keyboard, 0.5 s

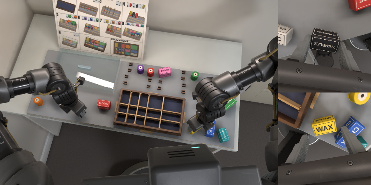R 225 1021 248, 0 100 0, 84 0 54, 66. L -272 1035 320, 0 100 0, 75 0 -66, 53. Base. Camera 1113, -1 93 36, 100 1 0

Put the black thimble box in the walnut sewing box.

L> d23 r32 w6 e6 x6
